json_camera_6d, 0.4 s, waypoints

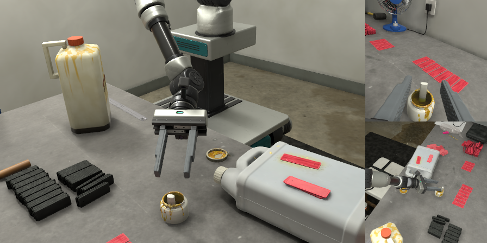R -23 108 815, -12 75 -65, -99 -1 17, 54. Camera 576, -6 -89 -46
{"arm": {"position": [-0.023, 0.108, 0.815], "rotation": [-0.120, -0.660, -0.741, -0.985, -0.013, 0.171], "gripper": 0.054}}

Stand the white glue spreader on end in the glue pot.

{"arm": {"position": [-0.020, 0.040, 0.826], "rotation": [-0.119, -0.659, -0.743, -0.985, -0.015, 0.171], "gripper": 0.070}}
